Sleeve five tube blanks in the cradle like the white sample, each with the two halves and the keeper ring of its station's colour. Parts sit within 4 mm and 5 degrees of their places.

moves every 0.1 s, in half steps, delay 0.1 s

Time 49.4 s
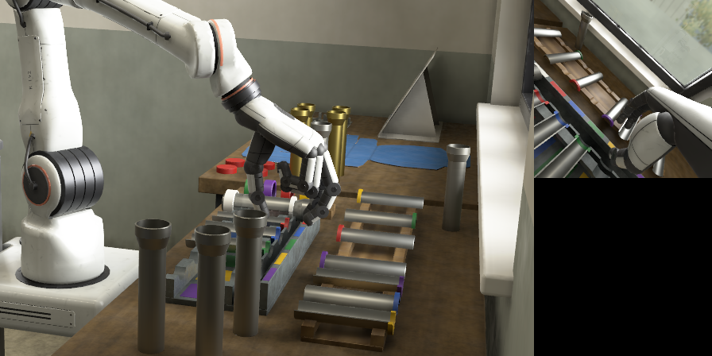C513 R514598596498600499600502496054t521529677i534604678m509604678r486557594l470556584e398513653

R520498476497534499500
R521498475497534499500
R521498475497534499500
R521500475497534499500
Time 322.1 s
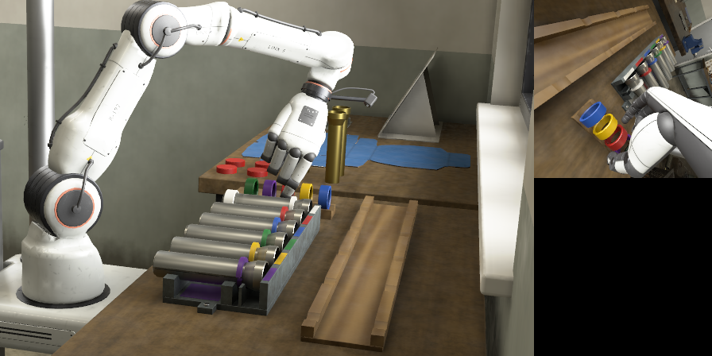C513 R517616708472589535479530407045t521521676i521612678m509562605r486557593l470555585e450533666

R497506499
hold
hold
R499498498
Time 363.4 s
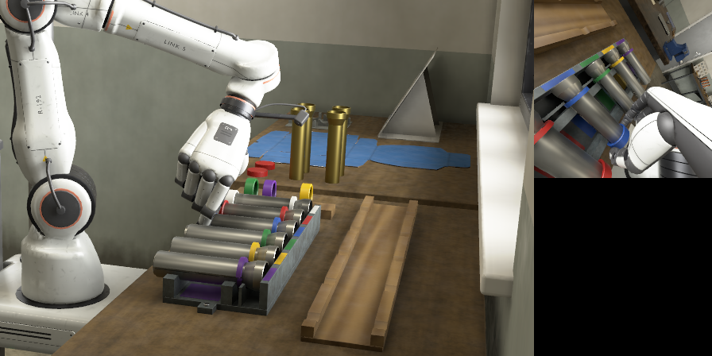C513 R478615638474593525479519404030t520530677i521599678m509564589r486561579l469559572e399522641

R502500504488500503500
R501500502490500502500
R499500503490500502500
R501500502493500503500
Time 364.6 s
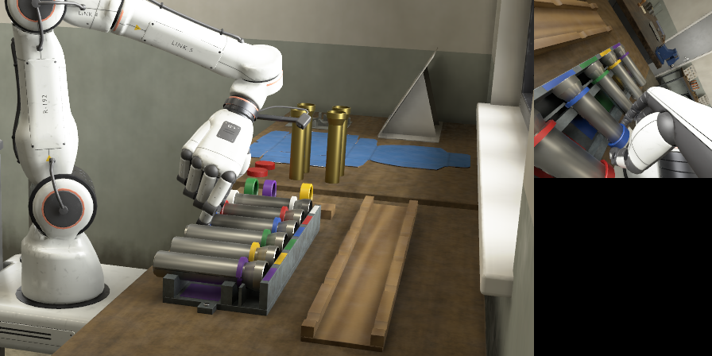C513 R478615638472594519478513403030t520530677i521600678m509564589r486561579l469559572e402522641

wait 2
R498502501t500508499i501493499
R499502503t500501500i500499500
R499500503t500499500i500501500
R499498503t500498500i500501500
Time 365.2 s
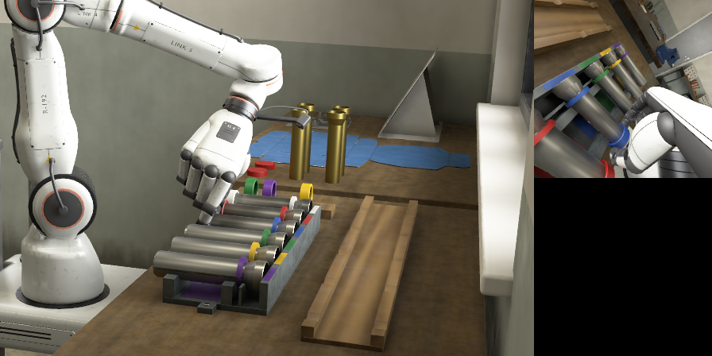C513 R478615639472594518478512403032t520530677i521601678m509564589r486561579l469559572e402522641

R501492502t500497500i500501500
R500484500t500497500i500501500
R499474498t501497500i501504500m500499505r500498503l501498503
R498470496i501505500m500499508r500499505l500498504
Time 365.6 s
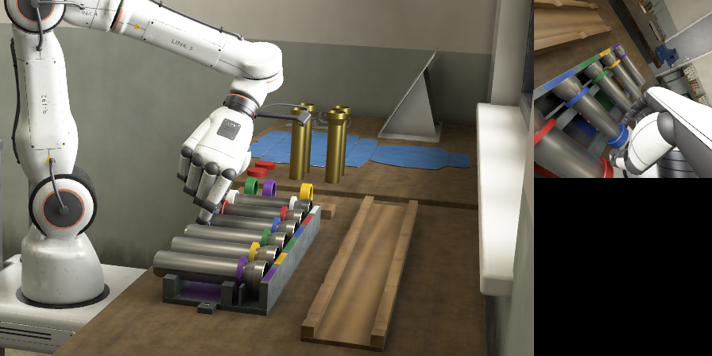C513 R478613639472594518478512403036t520527677i521604678m509564589r486561579l469559572e401522640

R498480496i500503500m500500508r500496506l501497508
R499494498m500500508r500498508l500499506
Rm500499507r500500505l500499503
Rm500499506r500501505l500500502
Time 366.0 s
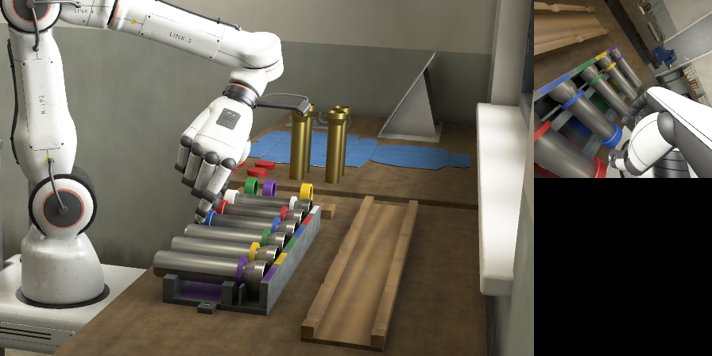C513 R478609639472594518478512403038t521525677i521608678m509563601r486557589l469556580e400522640

Rr500500503l501500502
Rr500500503l501500502
Rr500499502l501500503
hold
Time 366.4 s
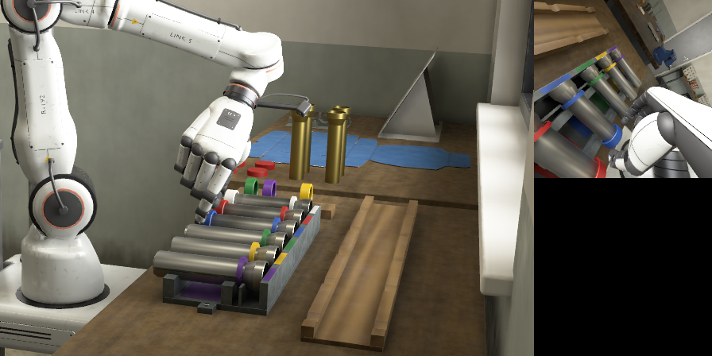C513 R478609639472594518478512403038t521525677i521608678m509562605r486558593l470556583e400522640

hold
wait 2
Rl500499500
hold
hold
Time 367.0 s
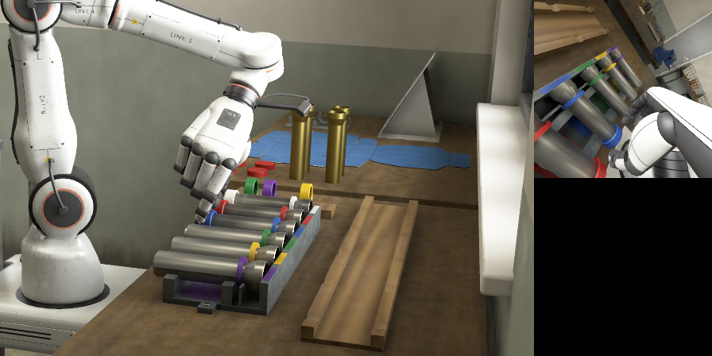C513 R478609639472594518478512403038t521525677i521608678m509562605r486557594l470555584e400522640

hold
hold
hold
hold
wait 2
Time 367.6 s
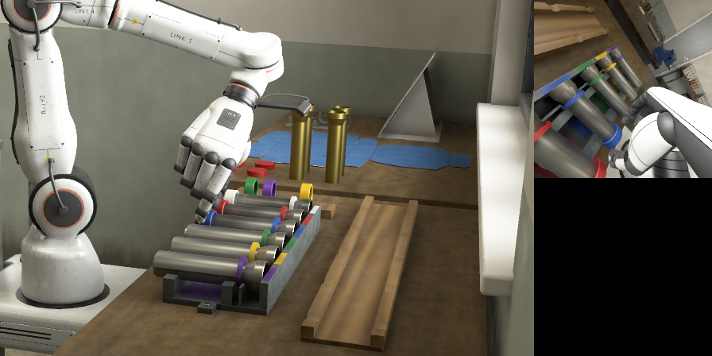C513 R478609639472594518478512403038t521525677i521608678m509562605r486557594l470555584e400522640

R502488499t500497500i500503500
R504476500t500495500i500505500
R506464504
R508456512
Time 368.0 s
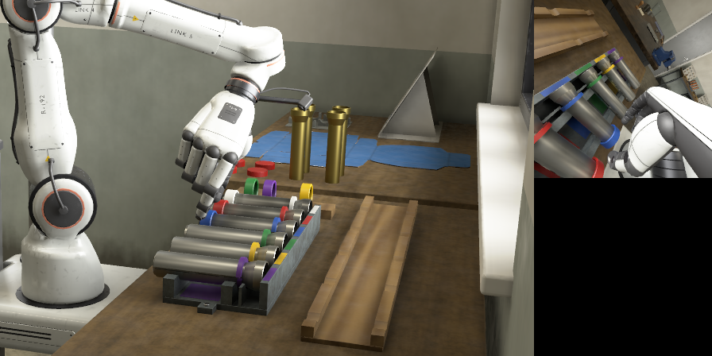C513 R479605639472594518478512403044t521521677i521612678m509562605r486557594l470555584e400522640

R512454530503500501500
R516462550504500500500
R519478570507500501500
R518492582507500501500
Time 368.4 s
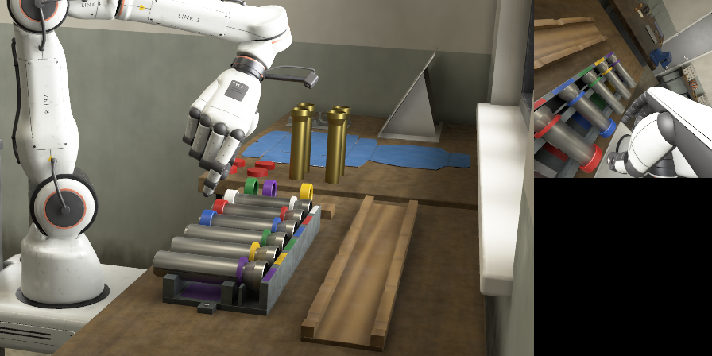C513 R482596650472594521478515404045t521521677i521612678m509562605r486557594l470555584e405521641

R516498587509500500500
R513498591511498499500
R515500590511500499500
R517500589511500499500
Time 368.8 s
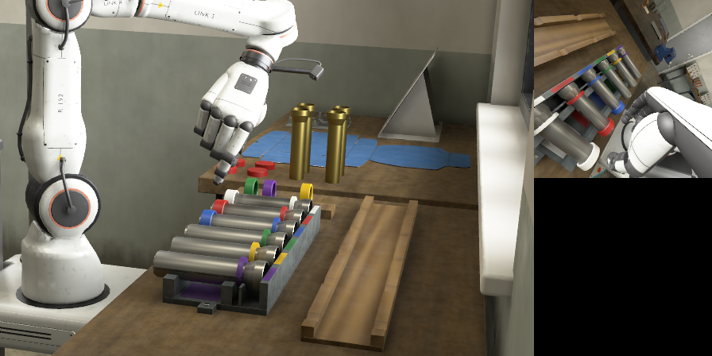C513 R486596669472593525479519404045t521521677i521612678m509562605r486557594l470555584e413521643

R517498589512500501500
R515496590511500499500
R518496586511500499500
R522498585511500499500
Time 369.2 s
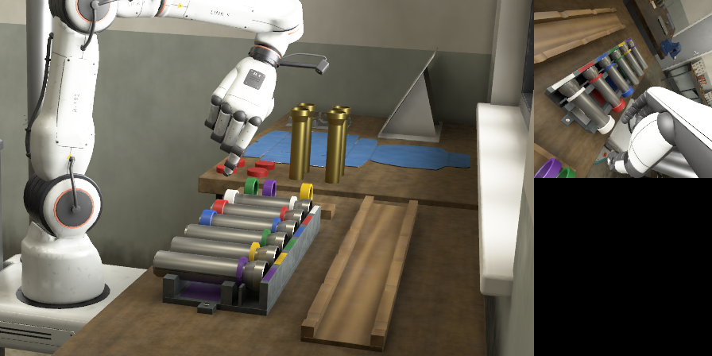C513 R489596689472591530479524405045t521521677i521612678m509562605r486557594l470555584e423522650

R524498586511500499500
R525502583511500499500
R527520567
R526542547
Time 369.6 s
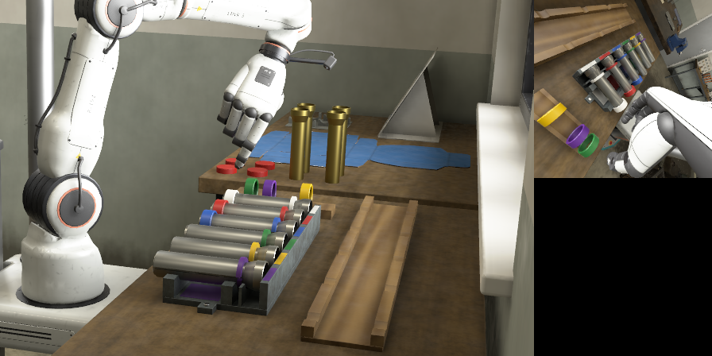C513 R495597707471590533480528406045t521521677i521612678m509562605r486557594l470555584e433525658

R517550527
R506548513
R500538504
R497528503
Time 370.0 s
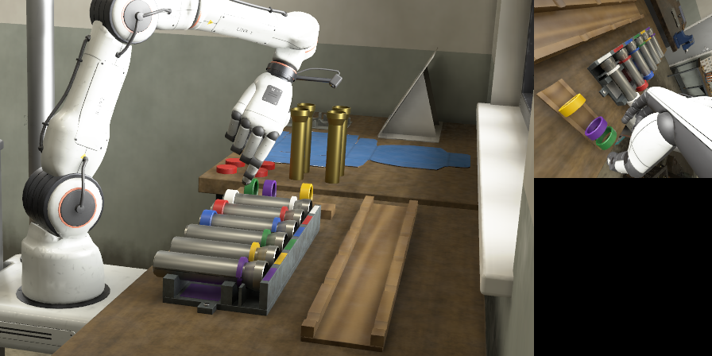C513 R498608711471589534479529407045t521521677i521612678m509562605r486557594l470555584e437526661

R498514501
hold
hold
hold
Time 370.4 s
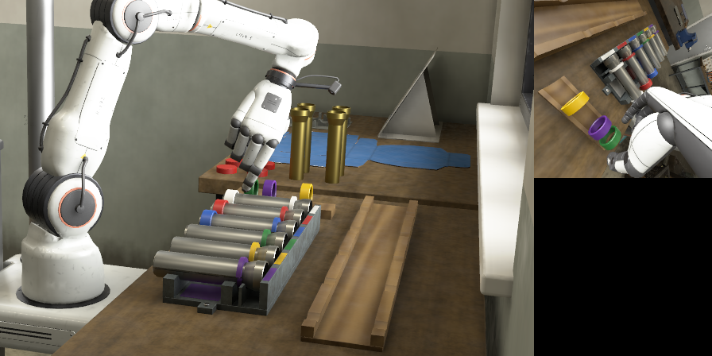C513 R498610711472589535479530407045t521521677i521612678m509562605r486557594l470555584e436526661

hold
R497502499
R497504499
R498506501
R499508503
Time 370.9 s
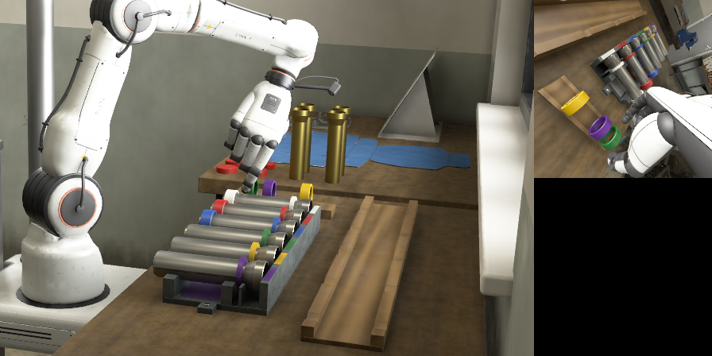C513 R498611712472589535479530407045t521521677i521612678m509562605r486557594l470555584e437526661

R497510503
R496510502502500499500
R496508502
R498508501
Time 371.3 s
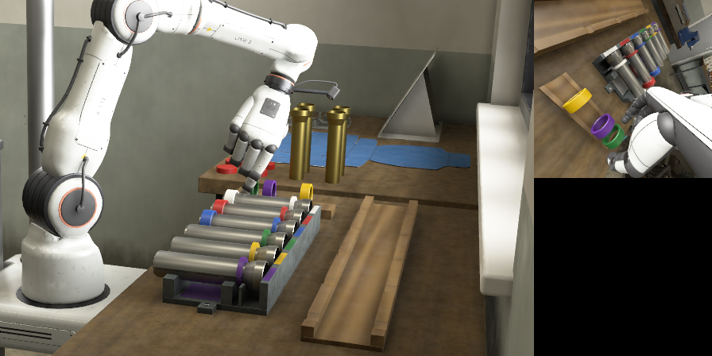C513 R497613713472589535480530407045t521521677i521612678m509562605r486557594l470555584e437526662

R498508501
R498508501
R500510500
R500510500
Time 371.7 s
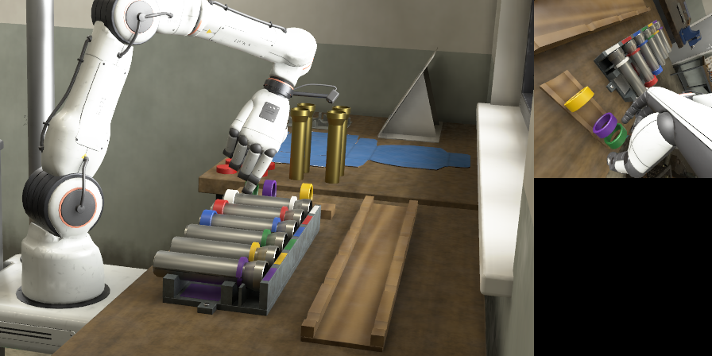C513 R497615713472589535480530407045t521521677i521612678m509562605r486557594l470555584e437527662

R499510498
R497506499
R499502498
R499500498
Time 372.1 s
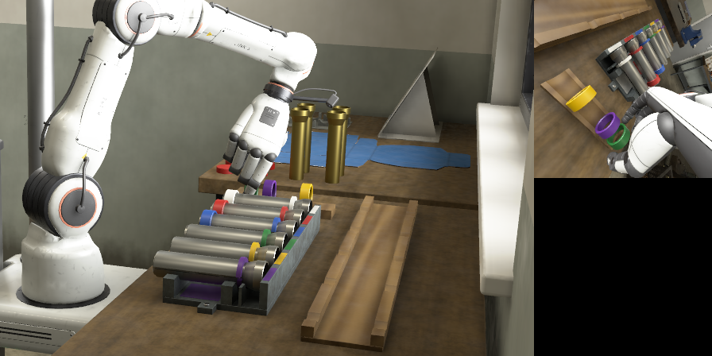C513 R497617713472589535480530407045t521521677i521612678m509562605r486557594l470555584e437527662

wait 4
Rt500505500i500497500
Rt500507500i500495500
Ri500495500
Rt500505500i500495500
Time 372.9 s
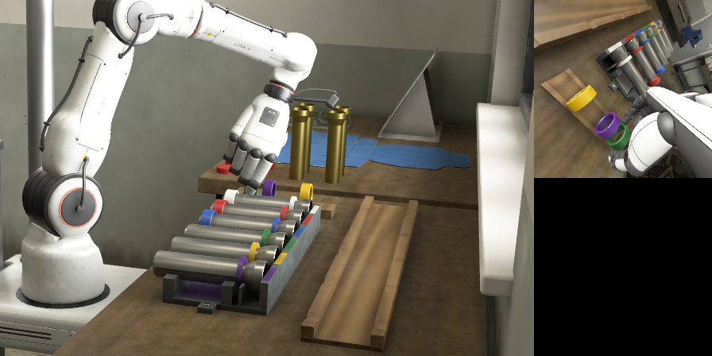C513 R497617713472589535480530407037t521527677i521608678m509562605r486557594l470555584e437527662

Rt500504500i500495500
Rt500504500i500495500
Rt501500500i500495500
Rt500499500i500495500
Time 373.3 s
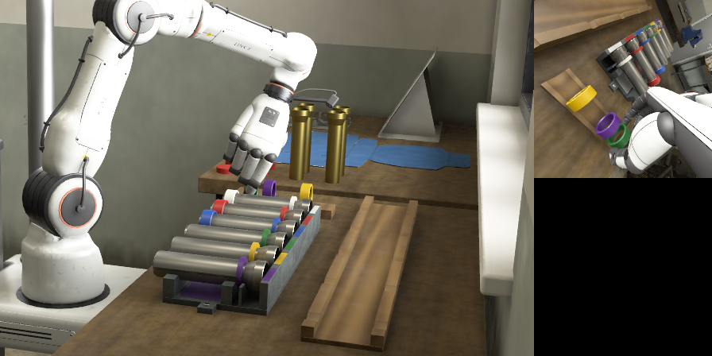C513 R497617713472589535480530407032t521529677i521602678m509562605r486557594l470555584e437527662

Rt500502500i500498500
Rt501508499i501494499m500500498r500500498l500501499
Rt501512498i501489498m500499495r500500496l501501496
Rt501513497i502488497r500500496
Rt501514497i502487497m500500495r500500496l501501496
Rt501513498m500500495r500500496l501501497
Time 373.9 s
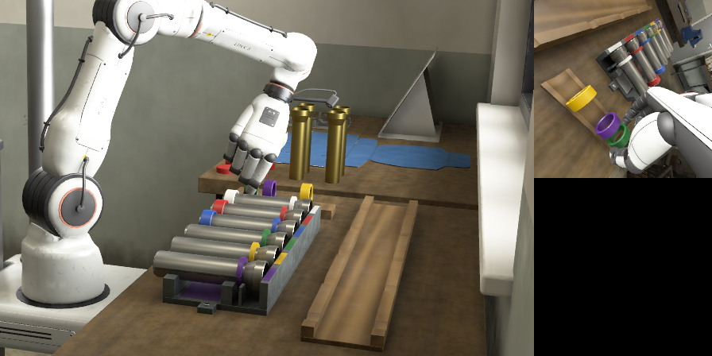C513 R497617713472589535480530407029t521531676i522601678m509561600r486557590l470556581e437527662

Ri501487498m500500496r500500496l500501497
Rm500500496r500501496l500501497
Rm500500496r500501496l500501497
Rm500500496r499501496l500501497
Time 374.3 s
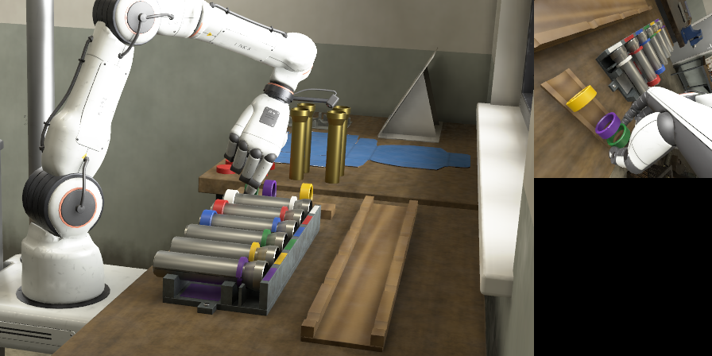C513 R497617713472589535480530407029t521531676i522601678m509561594r486558584l470558576e437527662

Rm500501497r499501497l500501497
hold
Rm500502498r500502498
R497496499
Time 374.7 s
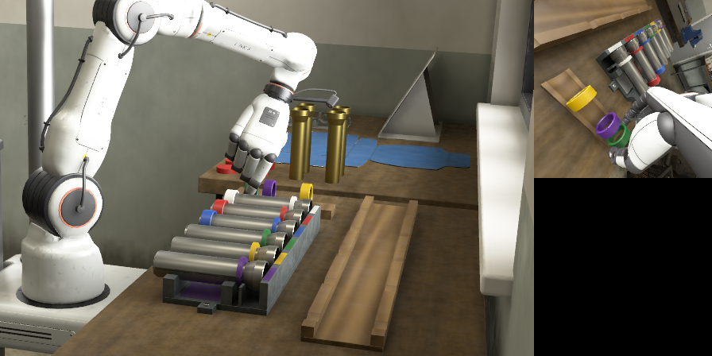C513 R497617713472589535480530407030t521531677i522601678m509563590r486559581l469559573e437527662

R497488497
R496476495r499502499
R498464496
R498454496
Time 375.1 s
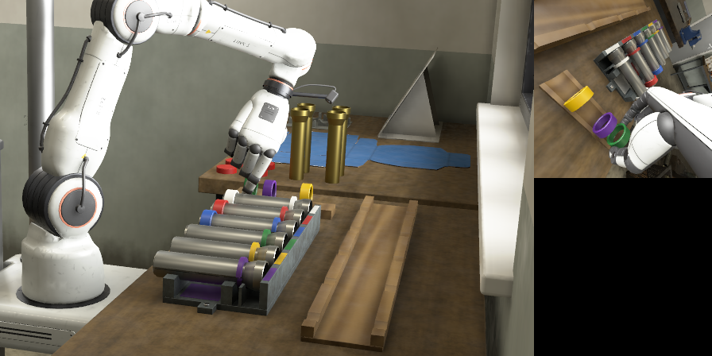C513 R497613713472589536480531407030t521531677i522601678m509564589r485561580l469559573e436526661

R499442494
R497436484
R489448461
R477464440498500501500
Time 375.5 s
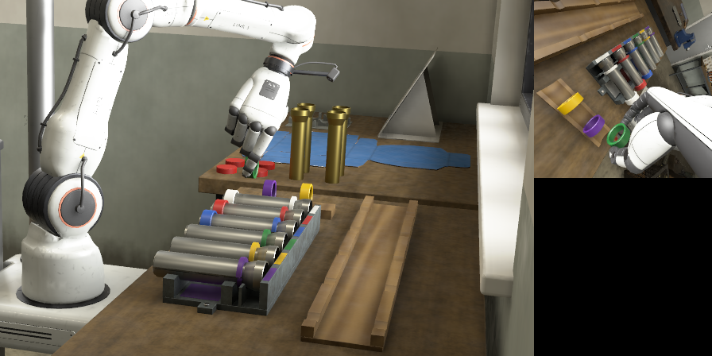C513 R496601709472589536479531407030t522531677i522601678m509564589r485561580l469559573e433525658

R474478428
R473490422496500500500
R473496418
R472498416494498501500
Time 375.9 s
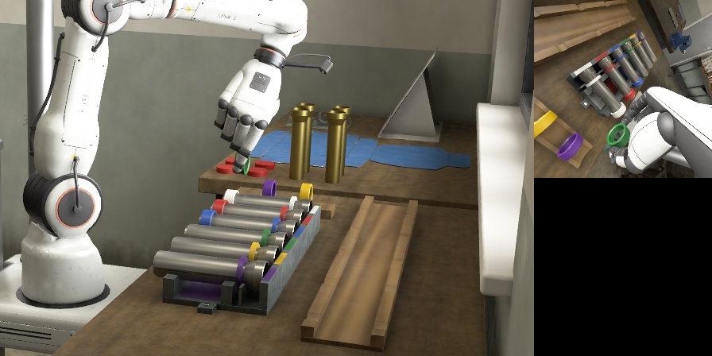C513 R490598692473590535479530407030t522531677i522601678m509564589r485561580l469559573e422522649

R470500417
R469500418494500501500
R467500418
R468500420494500501500
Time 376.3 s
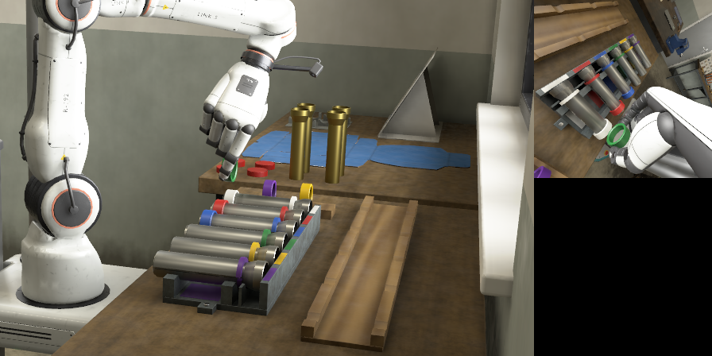C513 R484598675473590533479528406030t522531677i522601678m509564589r485561580l469559573e411521642

R468500420
R468502422494498501500
R468500422492498502500
R469496424
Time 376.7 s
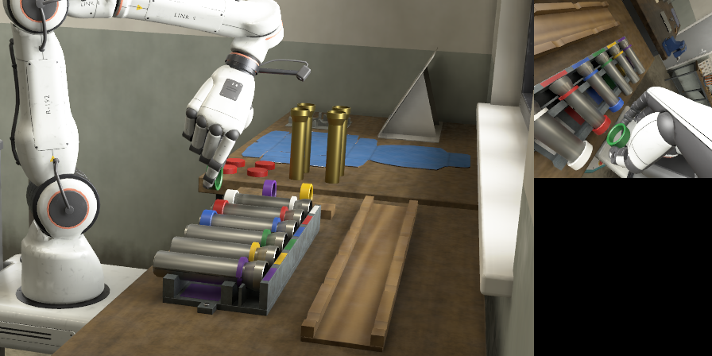C513 R477598658473591531480526406030t522531677i522601678m509564589r485561580l469559573e399522638

R473498422494500501500
R474502420
R472502420494500501500
R469502419
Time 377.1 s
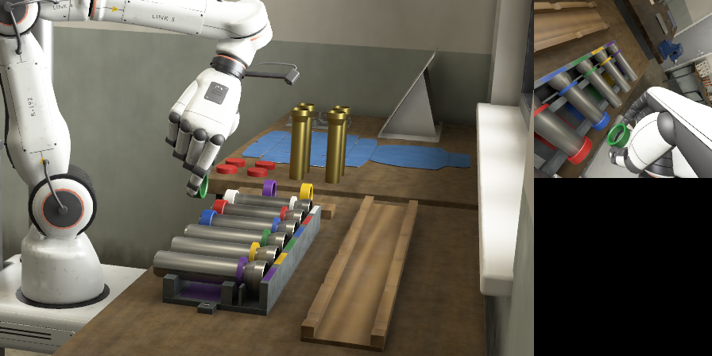C513 R471598641474592529480524405030t522531677i522601678m509564589r485561580l469559573e389524639

R469506419494500501500
R470514421
R476534438
R485552458
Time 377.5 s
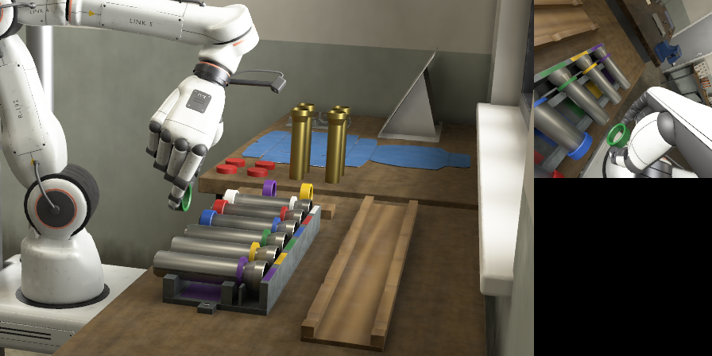C513 R465602625474592528479523405030t522531677i522601678m509564589r485561580l469559573e381526644

R493556475
R497550484
R501536493496500500500
R502524499
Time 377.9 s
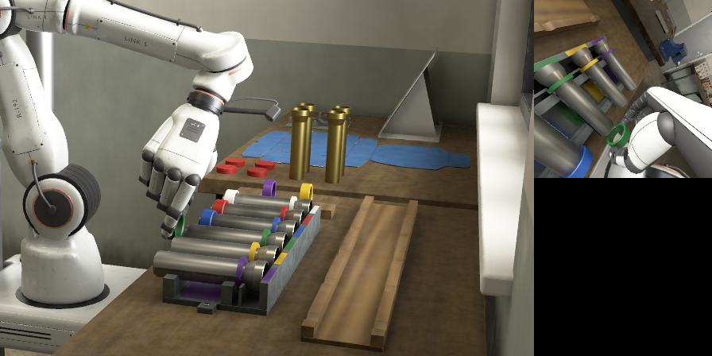C513 R464612621473592527479522405030t522531677i522601678m509564589r485561580l469559573e383526645

R502512499
hold
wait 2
R502500499
R506502499
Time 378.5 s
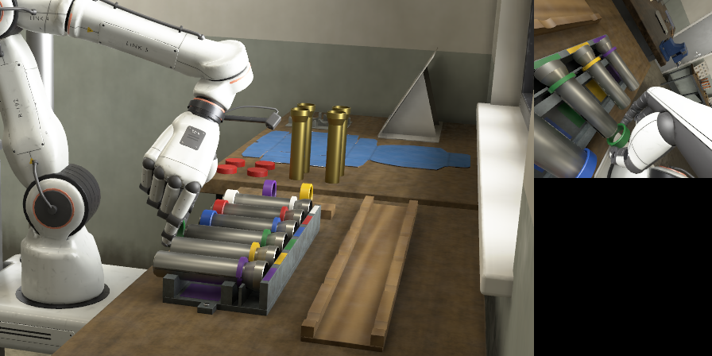C513 R464614621473593526479521404030t522531677i522601678m509564589r485561580l469559573e383526645

R509504500
R510504502
R511502499
R510500498
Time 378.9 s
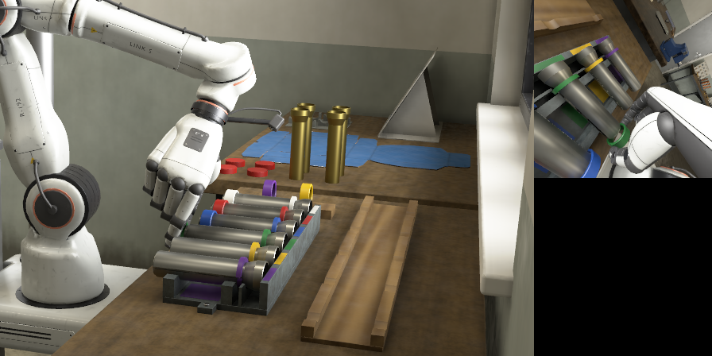C513 R466615621473593526479521404030t522531677i522601678m509564589r485561580l469559573e386525644

R510500498
R508498498
R505498497
hold
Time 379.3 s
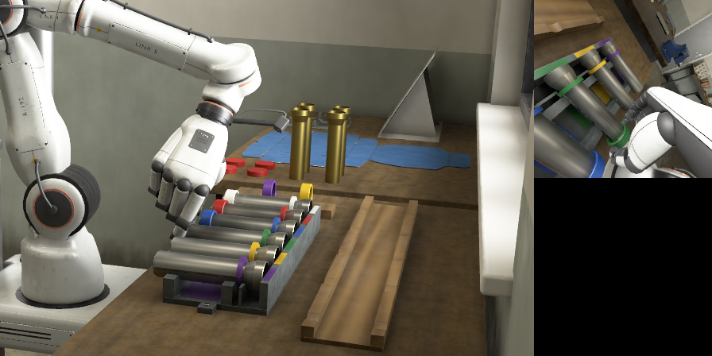C513 R468615621473593526479521404030t522531677i522601678m509564589r485561580l469559573e388524644

hold
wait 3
R501498497
R505496496
R507498497
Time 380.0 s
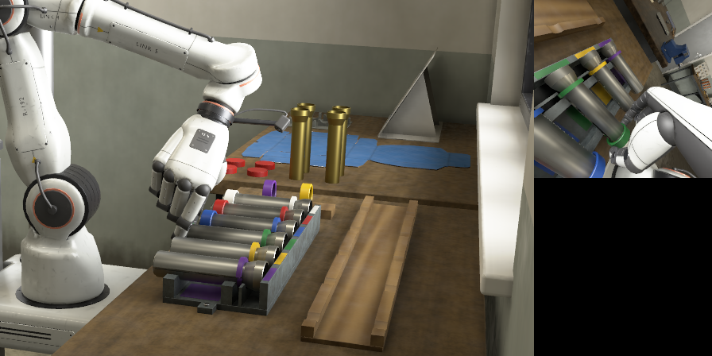C513 R468615620473593526479521404030t522531677i522601678m509564589r485561580l469559573e388524644

R507498497
R505500497
R505500497
R504500498
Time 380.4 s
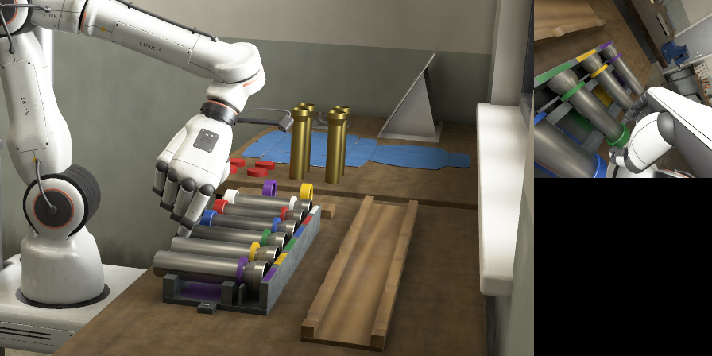C513 R470615620473593526479521404030t522531677i522601678m509564589r485561580l469559573e390524644

hold
hold
R502498499
R504498500
R506498499
